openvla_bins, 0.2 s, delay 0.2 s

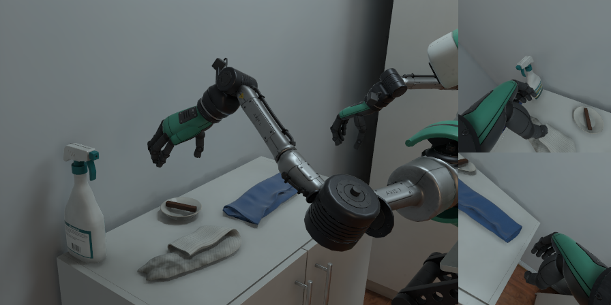R 346 -28 1587, -3 93 37, -82 -23 52, 41, tips 15 19 124, 21 75 125, 4 75 125, -12 75 121, -28 77 109. L -109 1 1162, -10 71 69, 98 -3 18, 66, tips 15 -6 125, 21 -87 126, 4 -87 125, -12 -88 121, -27 -90 109. Camera 693, 2 -93 -38

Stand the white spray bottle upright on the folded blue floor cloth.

134 123 130 128 128 128 108 128 128 128 128 128 128 128 128 128 128 128 128 128 128 128 100 121 111 138 102 121 176 128 128 128 128 128 128 128 128 128 128 128 128 128 128 128
